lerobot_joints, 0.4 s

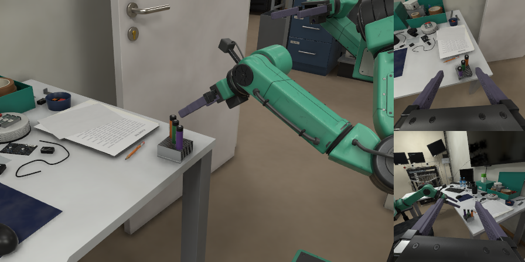R joints -16 16 20 134 -80 76 -43, 344 -76 346, 38 92 -7, 90 -38 -21, 80. L joints -29 31 24 137 -139 62 0, 429 227 170, 76 -12 -64, -16 -99 0, 80. Torso joints 741. Camera 0 953 550, 45 -76 -47, -85 -52 4
{"right_j1.pos": -15.6, "right_j2.pos": 15.8, "right_j3.pos": 20.3, "right_j4.pos": 134.0, "right_j5.pos": -80.1, "right_j6.pos": 76.3, "right_j7.pos": -43.4, "right_grip.pos": 100, "left_j1.pos": -28.8, "left_j2.pos": 31.1, "left_j3.pos": 23.6, "left_j4.pos": 137.5, "left_j5.pos": -139.2, "left_j6.pos": 61.6, "left_j7.pos": 0.3, "left_grip.pos": 100, "t1.pos": 741.1}

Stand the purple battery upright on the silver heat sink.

{"done": true}
